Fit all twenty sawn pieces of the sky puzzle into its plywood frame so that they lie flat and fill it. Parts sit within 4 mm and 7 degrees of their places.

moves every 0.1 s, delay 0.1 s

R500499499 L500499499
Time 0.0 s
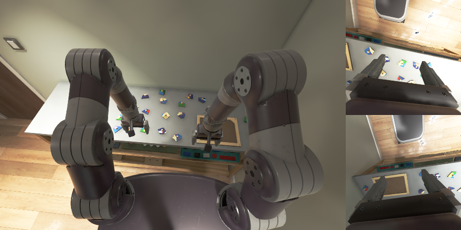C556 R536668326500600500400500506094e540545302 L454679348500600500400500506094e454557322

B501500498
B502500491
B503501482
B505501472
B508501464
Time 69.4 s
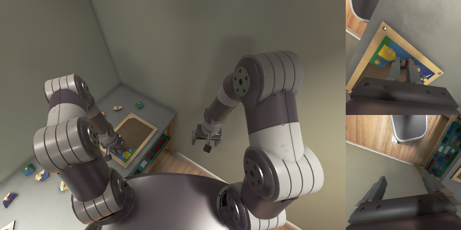C556 R536669327500600500400500506094e540546303 L426702330499600499400499509021e431576320

L500490499500499500500
L497483498500497500500
L490481495500492500504
L479485491500484500500
L466490486500475500509
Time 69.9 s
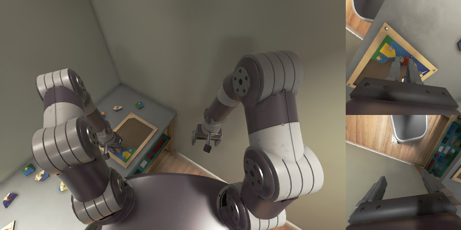C556 R536669326500600500400500506094e540546303 L424696329499600500400499503025e429570319

Re500500499 L454493483500468500500e461494487
L447496481500462500511
L445499481500460500500
L446501482500461500512
L452503482500465500500
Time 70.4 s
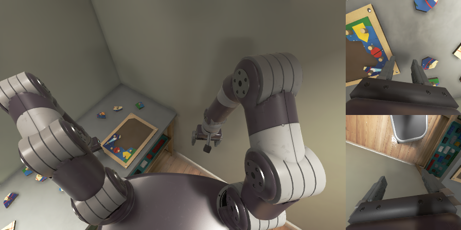C556 R536670326500600500400500506094e541547303 L401694320500600500416500446045e409568311

L462505484500471501500
L471507488500479501500
L481507492500486501500
L490506495500493501500
L496503498500497501504
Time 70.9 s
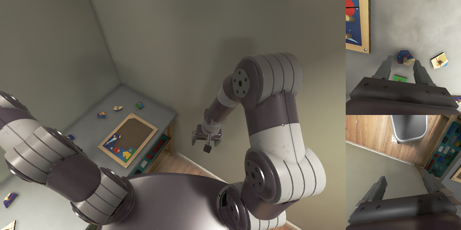C556 R536670327500600500400500506094e541547303 L382697313501600500451501413057e398573302

hold
hold
L501499499500500500497
hold
hold
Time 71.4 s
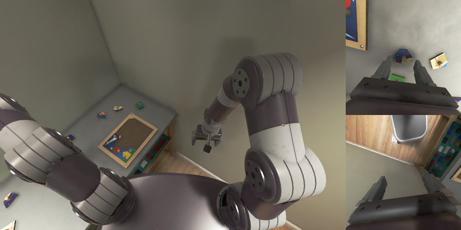C556 R536670327500600500400500506094e541547303 L380698313501600500453500412058e397574302

hold
hold
L501499499
L502499499
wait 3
L500500499500500500490
L500502499
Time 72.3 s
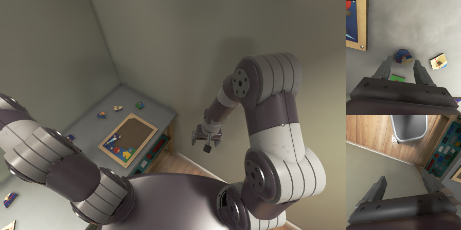C556 R536670327500600500400500506094e541547303 L381699313501600500453500412058e397575302

L501504499500500501488
L501505499
L501504500500500500490
L501504500
L501505499
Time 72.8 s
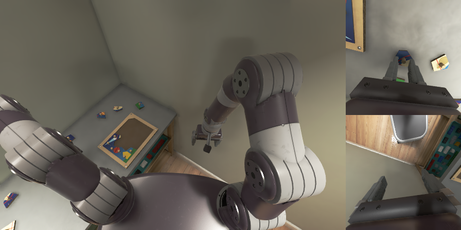C556 R536670327500600500400500506094e541547303 L381701313500600500453500412029e396577303

L501505499
L501503499
hold
hold
L500499499500500500471
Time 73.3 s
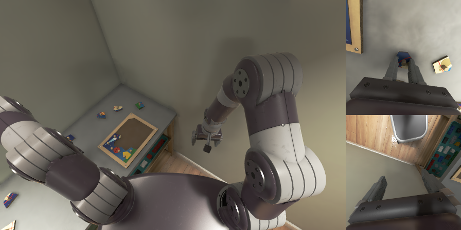C556 R536670327500600500400500506094e541547303 L381703313500600500453500412029e396579303

hold
hold
L501499499
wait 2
L502495500500501500500
L503491500500503500500
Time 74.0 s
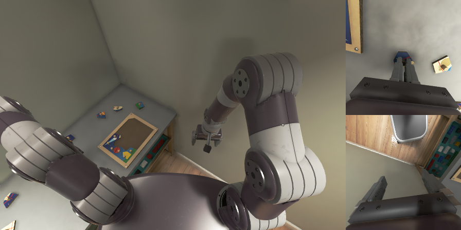C556 R536670327500600500400500506094e541547303 L381703313500600500453500412011e396579303

L505483503500509500500
L509477506500516500500
L515478509500526500500
L520484512500535500500
L523490514500539500500
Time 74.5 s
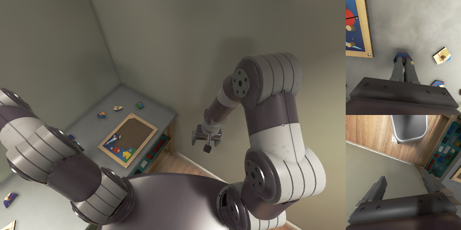C556 R536670327500600500400500506094e540547303 L386694316500600500428500431011e403569305

L525494515500541500500
L525496515500542499500
L524496516500542499500
L524496516501542500500
L524497515501542500500
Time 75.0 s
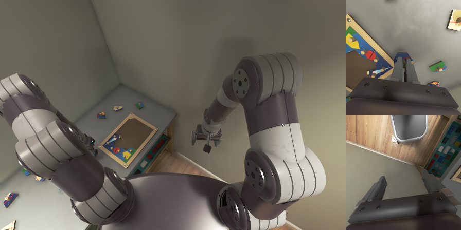C556 R536670327500600500400500506094e540547303 L398692325500600499400500503011e412567312

L524499514500542500500
L524500515500542500500
L523501515500542499500
L523502515500542499500
L524503516501542500500
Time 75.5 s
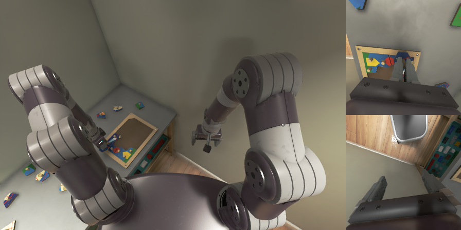C556 R536670327500600500400500506094e540547303 L410692333500600499427500568011e419567318

L524503516501541500500
L522503514500537500500
L519504512500533500500
L514507509501526500500
L510510507501518500500
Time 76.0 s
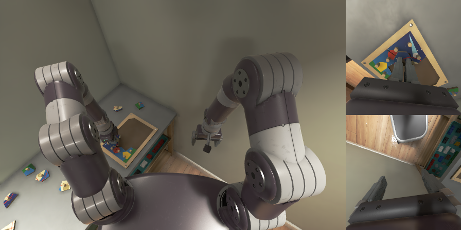C556 R536670326500600500400500506094e540547303 L422695341499600500495500600011e429570326

L506509503500510500500
L503505501500505500500
hold
hold
L500499499
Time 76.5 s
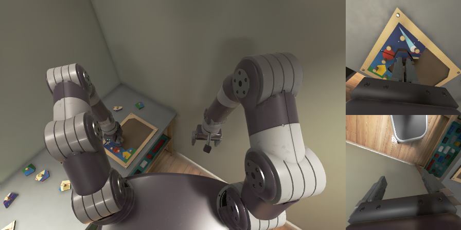C556 R536670326500600500400500506094e540547302 L424698343499600500509500600011e430573327

hold
hold
hold
L501500499
L501501499
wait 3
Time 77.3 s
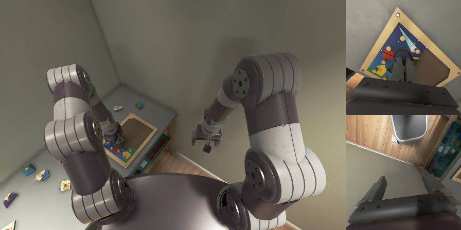C556 R536670326500600500400500506094e540547303 L424699343499600500509500600011e430574328

L500500499
L500501499
L500502499
L500502499
L501502499
L501502499
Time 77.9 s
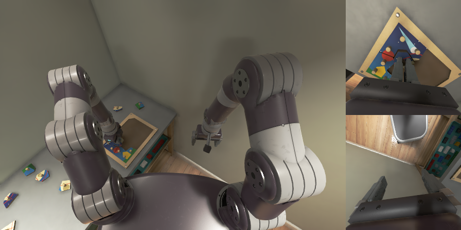C556 R536670326500600500400500506094e540547303 L424700343499600500509500600011e430575328

L500501499
L500501499
L499502499
L498502499
L498501499
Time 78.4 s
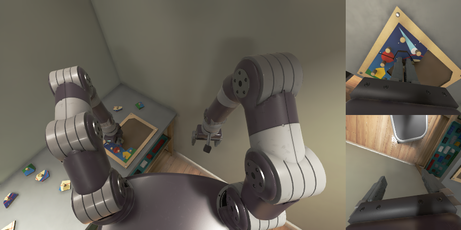C556 R536670326500600500400500506094e540547303 L423702343499600500509500600011e430576329

L498501498
L499502498
L500502499
L500502499
L500502499
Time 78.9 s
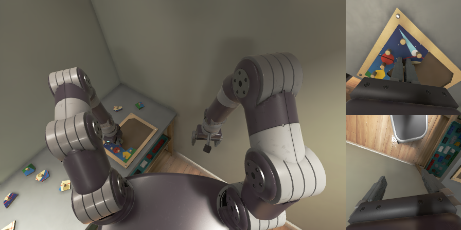C556 R536670326500600500400500506094e540547303 L423703343499600500509500600011e428577329

hold
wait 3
L500499499500500500514
L500499499500500500510
hold
hold
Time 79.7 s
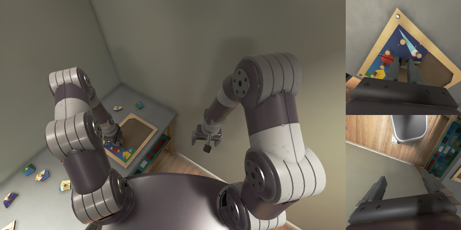C556 R536670326500600500400500506094e540547302 L423703343499600500509500600021e429577329

L501498499
L501496499
L499490499
L496482498500498500500
L488481493500492500505
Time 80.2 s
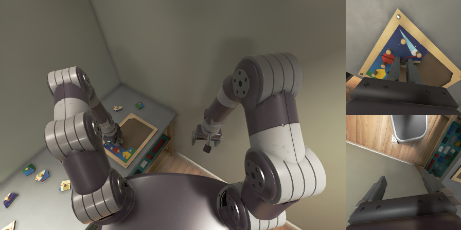C556 R536670326500600500400500506094e540547302 L422700342499600500509500600021e428573327

L477486487500485500500
L464491481500477500509
L452493476500470500500
L445493471500466500512
L442493469500464500500
